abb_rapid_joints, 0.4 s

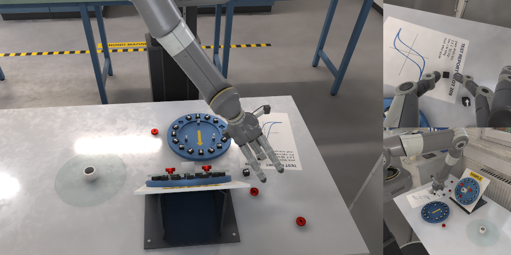R joints 26 83 32 108 62 -1 -80, 487 198 793, 5 53 -85, 100 -1 5, 29, tips 0 -27 176, 30 123 159, 0 25 178, -30 125 157. Torso joints 960. Base. Camera 1176 -184 1600, -71 15 -69, 20 98 1
MoveAbsJ [25.8,82.5,32.2,107.7,62.0,-1.1,-80.3], vmax, fine, tool0;
g_MoveTo 29.3;
Set_thumb [0.0,-27.4,176.2];
Set_index [30.3,122.6,158.9];
Set_middle [0.0,25.2,178.1];
Set_ring [-30.3,124.7,156.9];
Set_torso [959.7];
Set_base [0.0,0.0,0.0];

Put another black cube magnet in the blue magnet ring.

MoveAbsJ [26.5,86.1,32.3,105.2,60.4,-2.2,-80.7], vmax, fine, tool0;
g_MoveTo 29.2;
Set_thumb [0.0,-27.6,176.1];
Set_index [30.3,124.9,156.6];
Set_middle [0.0,25.3,178.0];
Set_ring [-30.3,125.1,156.7];
Set_base [0.1,0.0,0.0];
